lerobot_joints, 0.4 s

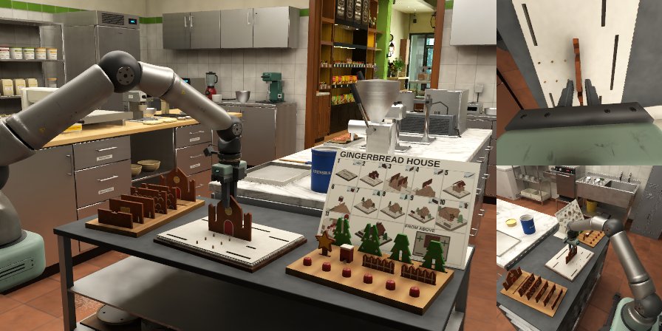R joints 35 50 13 73 -12 58 -105, 604 -295 127, 0 0 -100, 100 -10 0, 22. Torso joints 580. Base. Camera -559 -1045 525, 84 50 -20, 51 -86 1
{"j1.pos": 35.4, "j2.pos": 49.8, "j3.pos": 13.1, "j4.pos": 73.3, "j5.pos": -11.5, "j6.pos": 58.1, "j7.pos": -105.0, "grip.pos": 20, "t1.pos": 580.4, "forward.pos": 0.0, "left.pos": 0.0, "turn_left.pos": 0.0}

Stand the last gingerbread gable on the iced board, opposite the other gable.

{"j1.pos": 35.4, "j2.pos": 48.5, "j3.pos": 13.3, "j4.pos": 72.9, "j5.pos": -11.4, "j6.pos": 59.8, "j7.pos": -105.1, "grip.pos": 20, "t1.pos": 580.4, "forward.pos": 0.0, "left.pos": -0.1, "turn_left.pos": 0.0}
